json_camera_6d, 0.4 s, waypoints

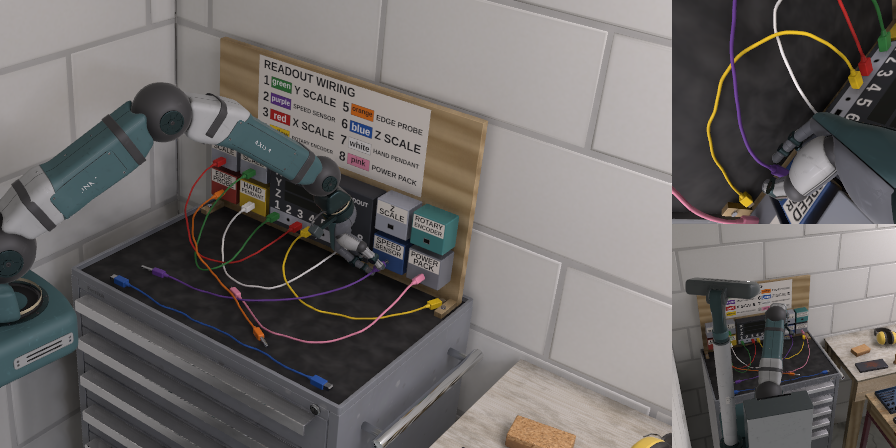R 72 86 2039, 72 69 11, -34 20 92, 15, tips 14 17 125, 21 54 125, 5 40 64. Base. Camera 1118, 6 -87 -48
{"arm": {"position": [0.072, 0.086, 2.039], "rotation": [-0.606, 0.699, -0.380, -0.340, 0.204, 0.918], "gripper": 0.015, "thumb": [0.014, 0.017, 0.125], "index": [0.021, 0.054, 0.125], "middle": [0.005, 0.040, 0.064]}, "base": [0.000, 0.000, 0.000]}

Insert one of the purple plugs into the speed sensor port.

{"arm": {"position": [0.072, 0.089, 2.033], "rotation": [-0.600, 0.746, -0.290, -0.264, 0.158, 0.952], "gripper": 0.016, "thumb": [0.015, 0.016, 0.125], "index": [0.021, 0.054, 0.125], "middle": [0.005, 0.040, 0.064]}, "base": [0.000, 0.000, 0.001]}
